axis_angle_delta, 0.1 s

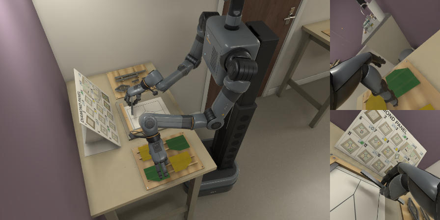R 552 -56 67, 23 -1 -97, 97 1 23, 6, tips 17 36 123, 25 59 124, 6 58 124, -13 42 57. L 466 386 81, -11 0 -99, 20 -98 -3, 96, tips 17 13 122, 29 -106 123, 6 -107 125, -13 -40 67. Base. Camera 539 942 1061, -12 -67 -73, -98 18 0

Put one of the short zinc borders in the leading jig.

right position: -0.3 4.0 -0.9; rotation: 0.07 0.05 1.00 8.0; gripper: 0.0; thumb: 0.2 1.8 -0.7; index: -0.1 -1.0 -0.3; middle: 0.0 -0.8 -0.4; ring: 0.0 -0.1 0.1
left position: 0.0 0.0 0.0; thumb: 0.0 0.0 0.0; ring: 0.0 0.0 0.0
base: 0.0 0.0 0.0
